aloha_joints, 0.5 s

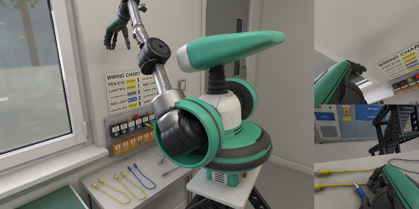R joints 76 53 -114 60 -69 94 57, 333 -452 5, -30 -38 -87, -72 69 -5, 11, tips 17 28 106, 18 66 108, 6 44 74, -10 40 66, -21 39 59. L joints 142 -16 -84 10 -91 100 -154, 515 -19 690, 3 0 -100, -100 0 -3, 96, tips 15 12 123, 21 -106 124, 4 -106 125, -13 -107 122, -28 -104 102. Torso joints 319. Base. Camera -227 649 666, 60 -75 -27, -79 -61 -5
[2.478, -0.275, -1.465, 0.180, -1.594, 1.744, -2.681, 1.00, 0.015, 0.012, 0.123, 0.021, -0.106, 0.124, 0.004, -0.106, 0.125, -0.013, -0.107, 0.122, -0.028, -0.104, 0.102, 1.322, 0.920, -1.986, 1.039, -1.205, 1.648, 0.994, 0.12, 0.017, 0.028, 0.106, 0.018, 0.066, 0.108, 0.006, 0.044, 0.074, -0.010, 0.040, 0.066, -0.021, 0.039, 0.059, 0.319, 0.000, 0.000, 0.000]

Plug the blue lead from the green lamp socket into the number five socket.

[2.479, -0.283, -1.466, 0.166, -1.595, 1.744, -2.687, 1.00, 0.015, 0.012, 0.123, 0.021, -0.106, 0.124, 0.004, -0.106, 0.125, -0.013, -0.107, 0.122, -0.028, -0.104, 0.102, 1.345, 0.952, -1.984, 1.091, -1.212, 1.658, 1.016, 0.14, 0.017, 0.027, 0.107, 0.018, 0.067, 0.108, 0.006, 0.044, 0.075, -0.010, 0.040, 0.066, -0.021, 0.039, 0.059, 0.319, 0.000, 0.000, 0.000]
